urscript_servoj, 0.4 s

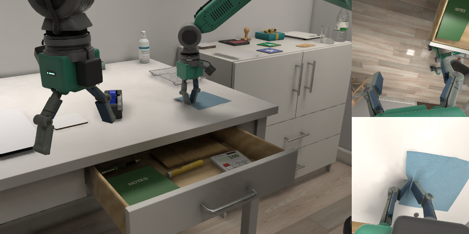R joints 115 -2 22 69 -26 -51 49, 614 -147 129, 0 -2 -100, -35 -94 2, 8. L joints 155 15 -21 105 -5 -47 -22, 443 497 288, 0 0 -100, 0 -100 0, 116. Torso joints 240. Base. Camera 37 857 524, 50 -79 -37, -85 -53 0
servoj([2.0156, -0.0339, 0.3880, 1.2111, -0.4615, -0.8922, 0.8624]) # right
rq_move(236) # right
servoj([2.7094, 0.2539, -0.3738, 1.8295, -0.0797, -0.8179, -0.3901]) # left
rq_move(0) # left
set_torso([0.240])
set_base([0.000, 0.000, 0.0000])

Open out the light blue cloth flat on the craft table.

servoj([2.0133, -0.0339, 0.3726, 1.2213, -0.4678, -0.8942, 0.8638]) # right
rq_move(246) # right
servoj([2.7077, 0.2524, -0.3725, 1.8273, -0.0791, -0.8197, -0.3889]) # left
set_base([0.000, 0.000, 0.0001])
